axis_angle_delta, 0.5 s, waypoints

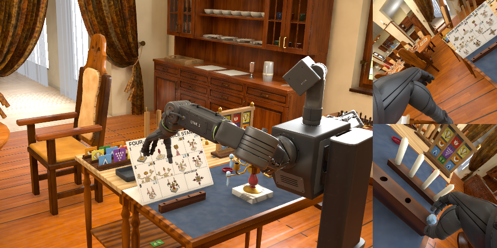R 394 -709 76, 0 0 -100, 99 -13 0, 34, tips 12 16 105, 20 62 106, 6 62 105, -8 34 55, -18 33 50. L 341 453 405, 0 0 -100, -100 0 0, 81, tips 13 10 103, 18 -89 104, 3 -90 105, -11 -90 102, -24 -88 86. Base. Camera -657 1361 918, 67 -69 -28, -71 -70 3

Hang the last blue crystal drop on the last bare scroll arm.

right position: 0.0 0.0 0.0; gripper: 0.1; thumb: 0.0 1.1 0.0; index: 0.0 -1.4 0.0; middle: 0.0 -1.0 0.0; ring: 0.0 0.0 0.0; little: 0.0 0.0 0.0
left position: 0.0 0.0 0.0; rotation: -0.99 -0.12 0.01 0.1
base: 0.0 0.0 0.0
